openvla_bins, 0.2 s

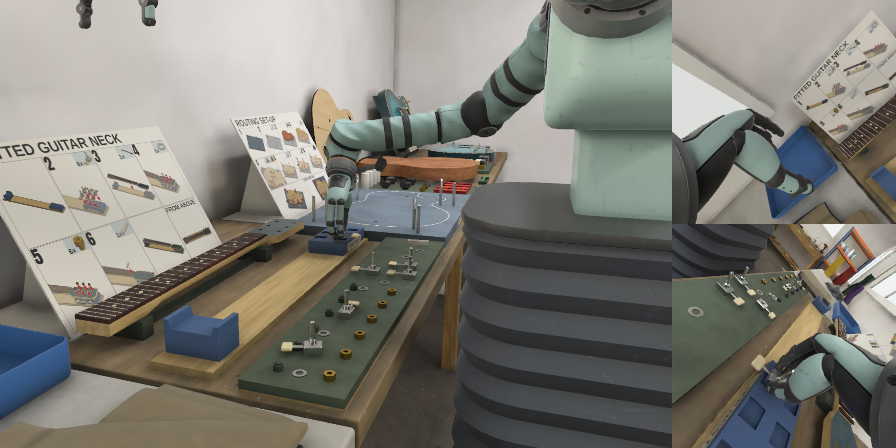R 10 14 1153, 2 97 24, -30 24 -93, 15, tips 13 25 104, 18 52 105, 3 52 105. L -234 -220 599, 0 97 24, 94 8 -33, 47, tips 13 2 104, 12 -80 105, 5 -36 62. Base. Camera 329, 0 -97 -24

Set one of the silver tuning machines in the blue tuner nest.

129 129 129 126 128 127 0 128 128 128 128 128 128 128 128 128 128 128 128 128 128 128 150 128 128 128 128 128 128 128 128 128 128 128 128
